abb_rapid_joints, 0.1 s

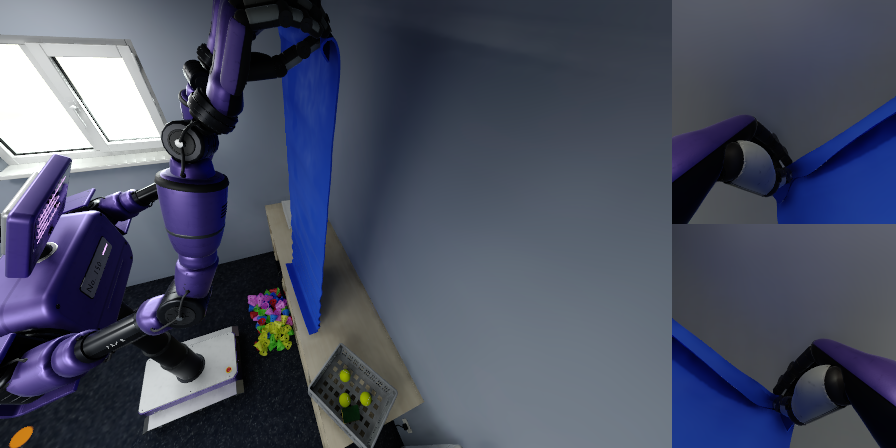R joints 106 3 -18 61 -11 -34 26, 946 -231 2399, 99 0 12, -12 0 99, 3, tips 27 73 217, 38 101 222, 7 103 220, -22 92 213, -48 95 191. L joints 106 2 -14 61 -10 -33 21, 947 249 2400, 99 0 12, 12 0 -99, 1, tips 27 -85 214, 37 -114 220, 7 -110 221, -22 -106 213, -48 -109 191. Torso joints 788. Camera 765 -797 2450, 31 64 -70, 93 -37 8
T_ROB_R: MoveAbsJ [106.4,2.6,-18.0,61.1,-10.9,-34.0,25.9], vmax, fine, tool0;
T_ROB_R: g_MoveTo 2.9;
T_ROB_R: Set_thumb [27.1,73.2,216.8];
T_ROB_R: Set_index [38.2,101.4,222.0];
T_ROB_R: Set_middle [7.0,103.2,220.2];
T_ROB_R: Set_ring [-21.8,91.9,212.7];
T_ROB_R: Set_little [-47.7,95.5,190.6];
T_ROB_L: MoveAbsJ [105.6,1.8,-13.9,61.5,-9.6,-33.0,21.1], vmax, fine, tool0;
T_ROB_L: g_MoveTo 0.6;
T_ROB_L: Set_thumb [26.8,-85.3,213.7];
T_ROB_L: Set_index [37.2,-113.8,219.9];
T_ROB_L: Set_middle [6.7,-110.2,220.8];
T_ROB_L: Set_ring [-22.2,-105.7,212.7];
T_ROB_L: Set_little [-47.9,-109.4,191.2];
Set_torso [787.7];

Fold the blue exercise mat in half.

T_ROB_R: MoveAbsJ [106.3,2.5,-17.9,61.3,-11.3,-33.7,26.1], vmax, fine, tool0;
T_ROB_R: g_MoveTo 0.0;
T_ROB_R: Set_thumb [29.2,99.2,207.0];
T_ROB_R: Set_index [35.6,77.3,213.1];
T_ROB_R: Set_middle [7.5,94.4,216.0];
T_ROB_L: MoveAbsJ [105.5,1.7,-13.7,61.6,-10.1,-32.7,21.4], vmax, fine, tool0;
T_ROB_L: g_MoveTo 0.0;
T_ROB_L: Set_thumb [29.6,-102.0,206.6];
T_ROB_L: Set_index [36.3,-99.7,215.6];
T_ROB_L: Set_middle [7.1,-100.0,216.4];
